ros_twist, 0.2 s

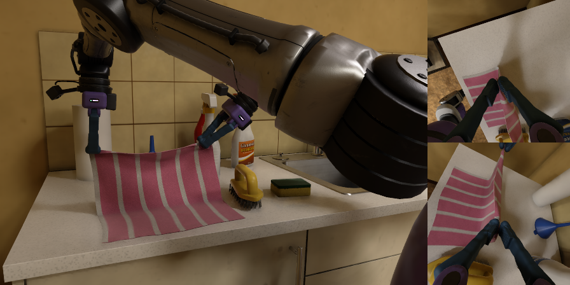R 602 242 155, 22 69 -68, 97 -9 22, 2. L 598 504 154, 0 7 -100, 100 0 0, 2. Camera -151 501 287, 92 -35 -17, -35 -94 1

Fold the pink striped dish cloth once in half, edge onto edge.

right_twist: {linear: {x: 0.011, y: 0.001, z: -0.021}, angular: {x: 0.01, y: -0.01, z: -0.02}}
right_gripper: {position: 0.000}
left_twist: {linear: {x: 0.013, y: 0.001, z: -0.020}, angular: {x: 0.03, y: 0.00, z: 0.00}}
left_gripper: {position: 0.000}
